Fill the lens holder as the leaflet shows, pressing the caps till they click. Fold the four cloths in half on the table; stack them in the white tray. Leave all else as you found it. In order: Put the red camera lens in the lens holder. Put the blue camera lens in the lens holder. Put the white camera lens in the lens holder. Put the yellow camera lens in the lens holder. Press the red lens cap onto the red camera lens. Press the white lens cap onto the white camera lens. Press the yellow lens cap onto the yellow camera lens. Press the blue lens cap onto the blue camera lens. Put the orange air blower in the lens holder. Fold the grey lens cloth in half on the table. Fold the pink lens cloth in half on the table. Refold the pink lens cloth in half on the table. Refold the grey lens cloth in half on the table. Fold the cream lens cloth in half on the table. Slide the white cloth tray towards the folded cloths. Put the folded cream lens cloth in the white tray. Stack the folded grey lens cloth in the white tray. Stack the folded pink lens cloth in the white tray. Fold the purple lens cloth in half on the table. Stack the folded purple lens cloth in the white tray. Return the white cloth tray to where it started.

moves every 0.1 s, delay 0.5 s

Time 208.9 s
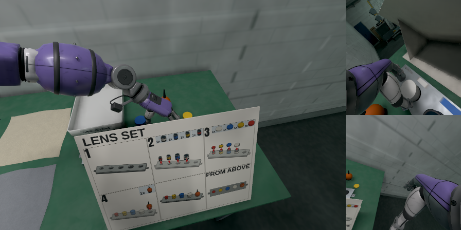C550 R579510301500600500521500598096t515488623i521606624m504606625r487607622e603477209 L488612333500600500400500507065t515493624i524414625m506413626r490460566e409530303 E512550

L512500508500496500500t500497500i500502500m500502499
L525500517500493500500t501488500i499506500m500506499r500500498
L531500521500491500500t500496500i500503500m500502500r500501500
L531500521500490500500t500501500i500499500r500500501
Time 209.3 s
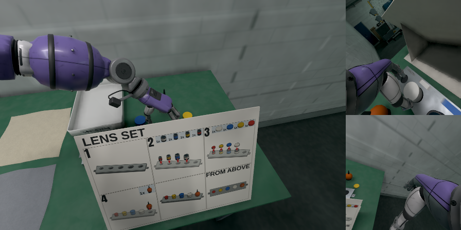C550 R579510301500600500521500598096t515488623i521606624m504606625r487607622e603477209 L488609333500600500400500507065t515493624i524414625m506413626r490460566e409529303 E512550

L530498520501490500500i500498500r500500501e529495512
L528499520501491500500e529493510
L521504519501489499500e525496508
L513509518500488499500
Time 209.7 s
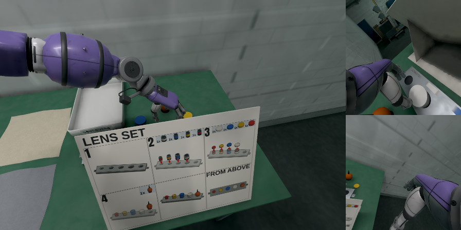C550 R579510301500600500521500598096t515488623i521606624m504606625r487607622e603477209 L497610339500600499400500498053t515486624i523418625m506417625r490460565e416529307 E512550

L509511519500487500500
L509511518501487500500
L511511518501487500500
L511513516500487500500e521504504
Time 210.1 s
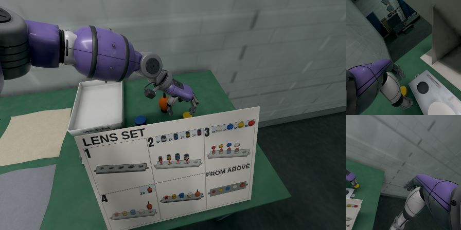C550 R579510301500600500521500598096t515488623i521606624m504606625r487607622e603477209 L508610348500600500401500483060t515491624i523416625m506416625r490460566e429527312 E512550

L507514510500492500500e513509502
L502515505
L500514503
L500514502
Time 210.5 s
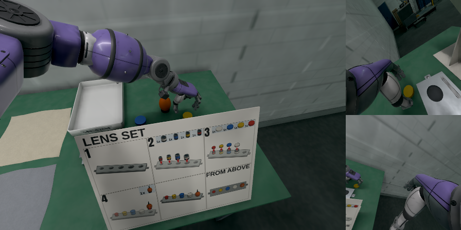C550 R579511301500600500521500598096t515488623i521606624m504606625r487607622e603477209 L513615356500600500407500464060t515491624i523416625m506416625r490460566e437528314 E512550

L500509502
hold
hold
hold
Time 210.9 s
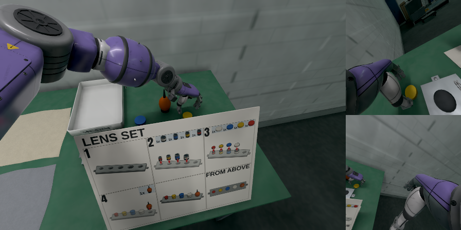C550 R579510301500600500521500598096t515488623i521606624m504606625r487607622e603477209 L514621358500600499409500458060t515491624i523416625m506416625r490460566e441533314 E512550

hold
L499508500
L499515500
L499514500
L499509501
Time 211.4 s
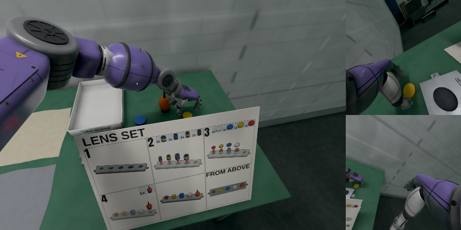C550 R579510301500600500521500598096t515488623i521606624m504606625r487607622e603477209 L514623359500600500409500458060t515491624i523416625m506416625r490460566e442535314 E512550

L500507501
L500507499
L500504500
hold
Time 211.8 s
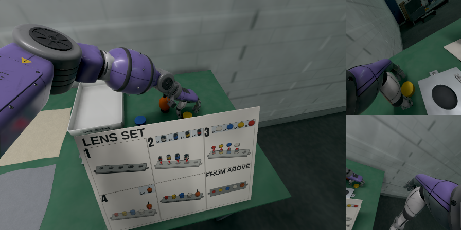C550 R579510301500600500521500598096t515488623i521606624m504606625r487607622e603477209 L514628359500600500409500458060t515491624i523416625m506416625r490460566e442539313 E512550

hold
hold
Lt500495500i500505500m500505500
hold
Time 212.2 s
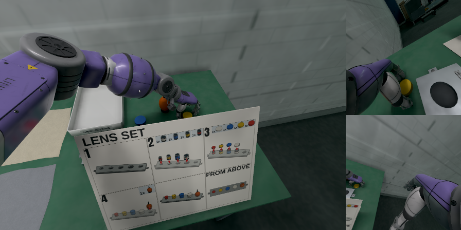C550 R579510301500600500521500598096t515488623i521606624m504606625r487607622e603477209 L514630359500600500409500458060t515491624i523416625m506416625r490460566e442541313 E512550

Lt500495500i500505500m500505500
Lt500496500i500505500m500505500
Lt500496500i500505500m500505500
Lt500496500i500505500m500505500
Lt500496500i500505500m500505500
Lt500496500i500505500m500505500
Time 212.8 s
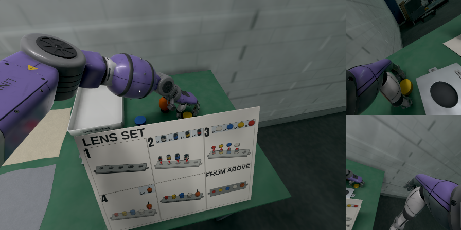C550 R579510301500600500521500598096t515488623i521606624m504606625r487607622e603477209 L514630359500600500409500458052t515487624i523420625m506420625r490460566e442541313 E512550

Lt500496500i500505500m500505500
Lt500499500i501500500m500501500
Lt501485497i499506499m500506498r500500499
Lt502470492i498513497m500513495r500500497
